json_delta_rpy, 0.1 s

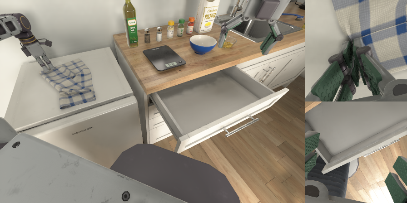R 567 -98 350, 0 0 -100, 0 -100 0, 112. L 489 810 110, 0 -1 -100, -41 -91 1, 4. Camera 99 29 552, 61 22 -76, 34 -94 0

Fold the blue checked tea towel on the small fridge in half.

{"left": {"position": {"x": -1.0, "y": -2.0, "z": 7.2}, "grip": 0.01}}
